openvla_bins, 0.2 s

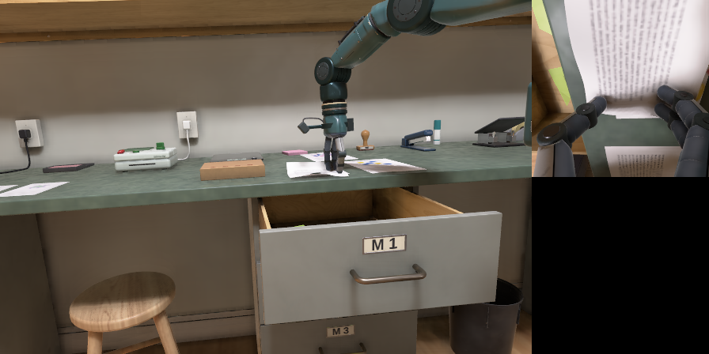R 174 -24 811, 7 99 13, -8 -12 99, 46, tips 0 -20 122, 10 41 123, -10 40 123. Camera 336, -5 -98 -18

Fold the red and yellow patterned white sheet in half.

128 128 128 132 128 128 108 128 128 128 128 128 128 128 128 128
